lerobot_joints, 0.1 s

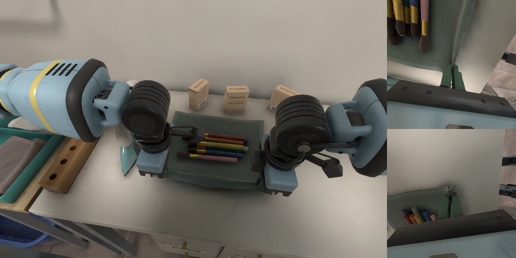R joints 124 35 -103 119 -92 79 -5, 418 -119 859, 0 0 -100, -100 0 0, 5. L joints 120 36 -99 120 87 -82 -6, 417 121 859, 0 0 -100, -100 0 0, 4. Torso joints 378. Base. Head 9 49. Camera 202 12 1277, 65 10 -75, 15 -99 0
{"right_j1.pos": 123.9, "right_j2.pos": 34.6, "right_j3.pos": -103.1, "right_j4.pos": 119.5, "right_j5.pos": -91.9, "right_j6.pos": 78.8, "right_j7.pos": -5.4, "right_grip.pos": 5, "left_j1.pos": 120.0, "left_j2.pos": 35.5, "left_j3.pos": -98.5, "left_j4.pos": 119.6, "left_j5.pos": 86.7, "left_j6.pos": -82.5, "left_j7.pos": -6.0, "left_grip.pos": 4, "t1.pos": 377.8, "forward.pos": 0.0, "left.pos": 0.0, "turn_left.pos": 0.0, "pan.pos": 8.7, "tilt.pos": 48.6}

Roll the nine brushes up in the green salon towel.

{"right_j1.pos": 125.1, "right_j2.pos": 34.4, "right_j3.pos": -102.3, "right_j4.pos": 117.9, "right_j5.pos": -89.5, "right_j6.pos": 79.7, "right_j7.pos": -7.1, "right_grip.pos": 6, "left_j1.pos": 121.1, "left_j2.pos": 35.0, "left_j3.pos": -97.4, "left_j4.pos": 117.7, "left_j5.pos": 89.1, "left_j6.pos": -84.0, "left_j7.pos": -7.6, "left_grip.pos": 3, "t1.pos": 378.2, "forward.pos": 0.0, "left.pos": 0.0, "turn_left.pos": 0.0, "pan.pos": 8.9, "tilt.pos": 48.6}
